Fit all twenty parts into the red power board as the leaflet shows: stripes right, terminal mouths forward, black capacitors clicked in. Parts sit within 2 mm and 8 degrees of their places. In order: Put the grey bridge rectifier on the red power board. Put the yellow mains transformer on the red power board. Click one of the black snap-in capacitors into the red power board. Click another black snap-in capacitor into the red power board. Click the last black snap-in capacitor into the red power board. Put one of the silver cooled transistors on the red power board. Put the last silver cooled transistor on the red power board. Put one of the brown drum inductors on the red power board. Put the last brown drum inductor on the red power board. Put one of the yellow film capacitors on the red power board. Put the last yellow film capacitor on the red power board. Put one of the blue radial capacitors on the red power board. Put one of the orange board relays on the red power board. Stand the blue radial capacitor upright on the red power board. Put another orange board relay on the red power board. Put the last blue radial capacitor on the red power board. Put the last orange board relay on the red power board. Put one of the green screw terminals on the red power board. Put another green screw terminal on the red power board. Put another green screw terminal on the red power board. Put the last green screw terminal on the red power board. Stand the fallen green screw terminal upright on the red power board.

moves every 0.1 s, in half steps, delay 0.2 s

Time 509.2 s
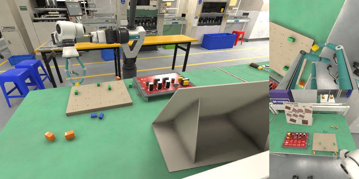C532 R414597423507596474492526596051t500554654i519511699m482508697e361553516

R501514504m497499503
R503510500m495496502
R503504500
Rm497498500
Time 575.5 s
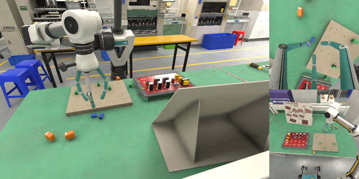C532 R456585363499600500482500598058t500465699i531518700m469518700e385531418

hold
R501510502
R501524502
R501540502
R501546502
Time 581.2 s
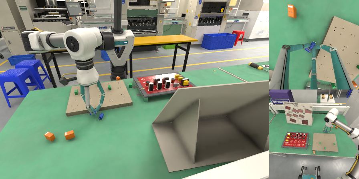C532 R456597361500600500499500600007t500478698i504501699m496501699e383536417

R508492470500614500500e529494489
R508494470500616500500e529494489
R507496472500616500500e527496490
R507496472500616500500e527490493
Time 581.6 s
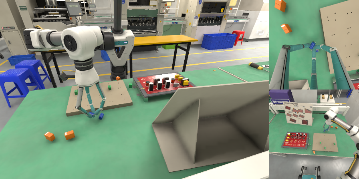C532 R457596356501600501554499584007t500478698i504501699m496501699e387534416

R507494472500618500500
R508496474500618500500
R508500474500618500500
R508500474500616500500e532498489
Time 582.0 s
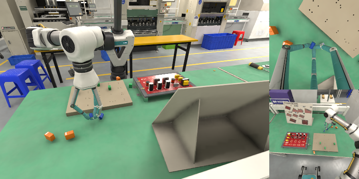C532 R458595351501600500594499534007t500478698i504501699m496501699e392532415

R507498472500616500500e534490492
R507496472500616500500
R509498471500616500500
R508498470500614500500
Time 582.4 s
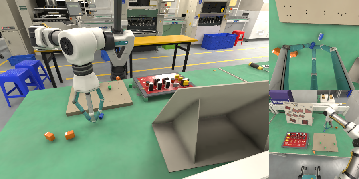C532 R459596346501600500595499470007t500478698i504501699m496501699e396531414

R509500469500610500500e543500488
R509502469500600500500e545500490
R509504471500586500500e543502491
R507510480499564498500e530508490
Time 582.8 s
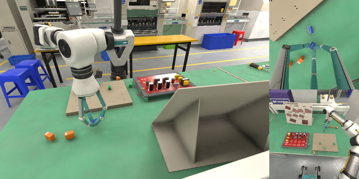C532 R460596341501600500559500419007t500478698i504501699m496501699e402530413

R505520486499542498500e520516490
R502522496499524498500e511514492
R500520500e507512492
R500512503e505510494
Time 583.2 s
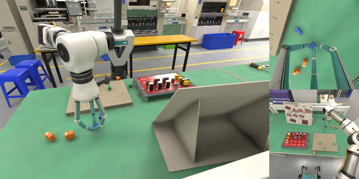C532 R462598336502600500522500402007t500478698i504501699m496501699e406530412

Re508512494
R501504502
hold
hold
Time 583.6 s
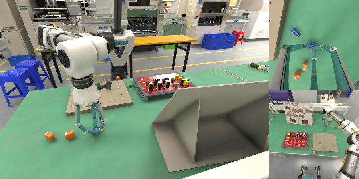C532 R462601336502600500517500401007t500478698i504501699m496501699e406530412

hold
R500498503501500502500
Rt500511497i482490492m518491492
Rt500504499i494497498m506497498
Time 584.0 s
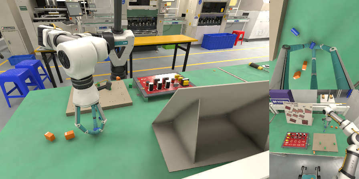C532 R462601336502600500517499401007t500478698i504501699m496501699e406531412

R502496503t500499500i501500500m499500500
Rt500499500i501500500m499500500
Rt500498500i501501500m499501500
Rt500498500i502501500m498501500
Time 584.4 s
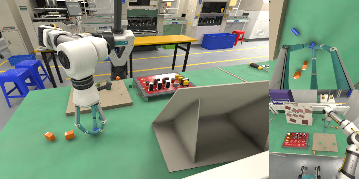C532 R462601336502600500517500401009t500477698i505502700m495502700e406531411

Rt500494500i506503499m494503499
Rt500488501i515509500m485509500
Rt500489501i518511500m482511500
Rt500494501
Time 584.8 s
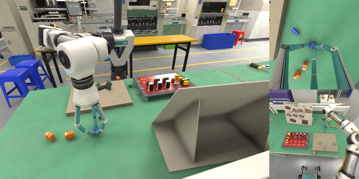C532 R462601336502600500517500401016t500473698i507503700m492503700e407531411

Rt500500501
Rt500503500
Rt500504500
Rt500504500
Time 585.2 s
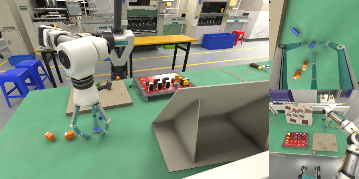C532 R462601336502600500517500401050t500463700i525514700m475514700e407531411

Rt500504500
Rt500504500
R500496503
R500486503
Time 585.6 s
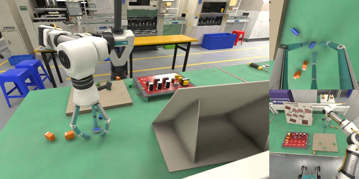C532 R462601336502600500517500401047t500468700i525514700m474514700e407531411

R500476503
R502470503
R502470503
R501478504
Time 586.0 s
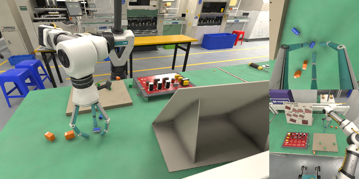C532 R461600336502600500517500401046t500471700i525514700m474514700e407530412

R501486504
hold
hold
hold
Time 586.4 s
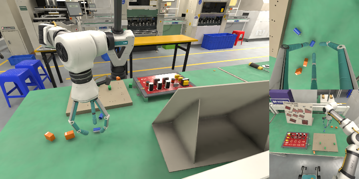C532 R462596336502600500517500401046t500471700i525514700m474514700e407529412

R500484503500504497500t500506500i495497500m505498500
R500474503501514492500t500510500
R491472501506536481500t500505500i495497500m505498500
R482476503510558470500t500505500i495497500m504497500
R474486504519578459500t500501500i498500500m501499500e437516512
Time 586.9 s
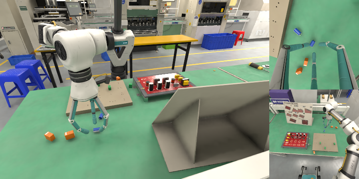C532 R462595336503600501515500401037t500476700i522512700m478513700e407529412

R469492505527590453500t500506498i493496497m506496498
R468494506535594450500t500501500i498499500m502499500
R470498507544594448500t500505499i494496498m506497498
R470502507552592449500t500509497i488493496m512494496e436542514
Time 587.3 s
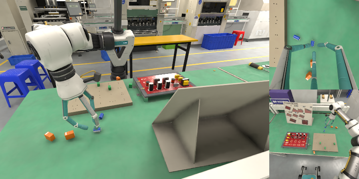C532 R459592336523597504478510403027t500481699i517510699m482510699e397530414

R472506506559590452500t500499501i502501501m499500501e445544513
R475510506563582454500e455542510
R478514507564572458500e466548505
R484518505560560464500t500498500
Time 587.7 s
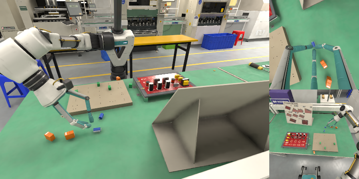C532 R457592337553585509441544432008t500488697i508504696m491505696e385535417

R488516504552548469500
R499518506538532477500e495546494
R506516505523518488500e500540497
R509512506512508493500
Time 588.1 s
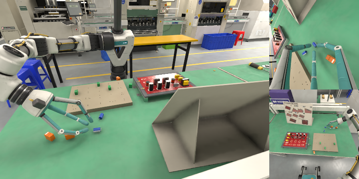C532 R455594338573568512436573476025t500481699i516509700m484509700e379542419

R508504504
hold
hold
hold
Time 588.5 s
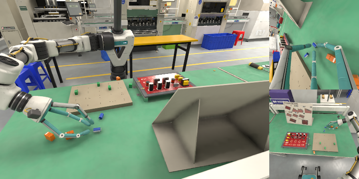C532 R456596338578562513439579490025t500481699i516509700m483509700e378546419

hold
R512506506498500501500
R522514506
R528520507
R529520506
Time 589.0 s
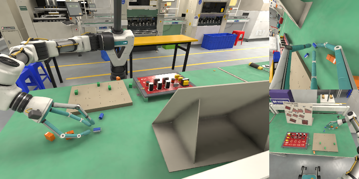C532 R457597338578562513439579490025t500481699i516509700m483509700e378547418

R525514507
R519510506
hold
hold
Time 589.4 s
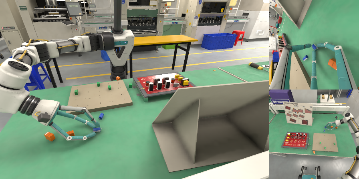C532 R461600339577562513439579489025t500481699i516509700m483509700e378548418

Ri500501500
Rm500501500
hold
hold
Rt500499500i486493497m514493497
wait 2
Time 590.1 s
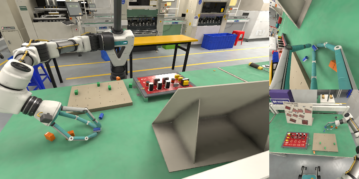C532 R461601339577562513439579489024t500481699i516509700m484509700e379548418

Ri491499497m509499497
Rm509501497
hold
Ri491500498m509500498
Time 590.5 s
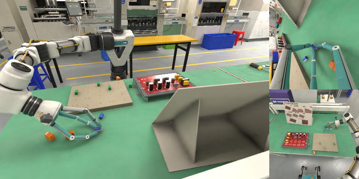C532 R462601339577562513439579489017t500480699i512504699m488504699e379549418

Rm509498498
hold
hold
R502482506496498501500
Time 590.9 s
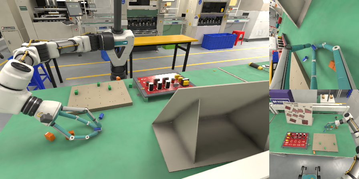C532 R462601339577562513439579489018t500480699i512505699m488505699e379549418

R503468508489494505500
R504454512475482513500
R504448519461468521500
R505450531447452529500e504456505
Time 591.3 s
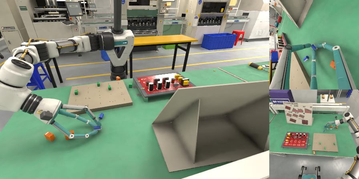C532 R461599339576563512438577486018t500480699i512505699m488505700e378548418

R504454542439440535500e500452507
R503464548437430539500e501454509
R502472550441424541500
R503482552446420542500
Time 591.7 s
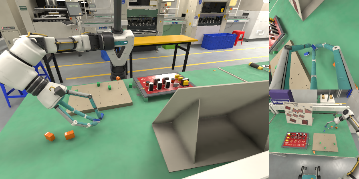C532 R461592343563577510437558449018t500480699i512505699m488505700e377541420

R503486552450416544500
R505490554456414545500e521474495
R505492554461412546500e525472494
R505496554470414544500e530470493
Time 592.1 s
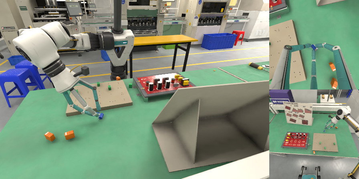C532 R460591351539592507459524412018t500480699i512505699m488505700e377535421

R503498555476418542500
R501500552484430536500
R500506547489442533500
R500516534495458524500
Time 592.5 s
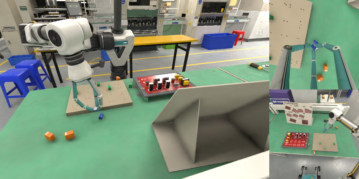C532 R458591359514599502502502400018t500480699i512505699m488505700e381530420

R501520524496474515500
R499518518500486507500
R499512516
R497504517
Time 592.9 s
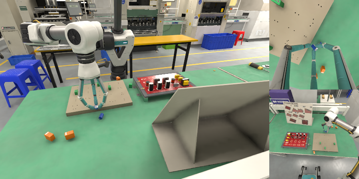C532 R457593364501600500525499403018t500480699i512505699m488505700e383529420

R497496520500500500500
R496492518
R497490517
hold
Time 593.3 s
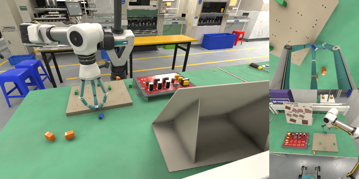C532 R456594366500600500526500404018t500480699i512505699m488505700e382529420

hold
hold
hold
Rt500509500
